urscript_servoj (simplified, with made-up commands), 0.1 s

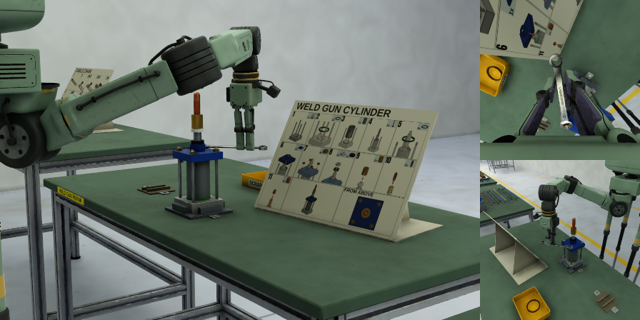R joints 47 113 -84 88 -68 93 102, 771 12 172, 5 2 -100, -85 -53 -5, 16. Torso joints 570. Base. Camera -195 -1353 408, 56 81 -17, 82 -57 0
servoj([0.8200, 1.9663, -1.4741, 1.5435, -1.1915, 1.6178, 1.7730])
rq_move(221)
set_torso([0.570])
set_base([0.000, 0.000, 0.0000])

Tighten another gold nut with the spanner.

servoj([0.8319, 1.9750, -1.4783, 1.5539, -1.1732, 1.6523, 1.7940])
rq_move(254)
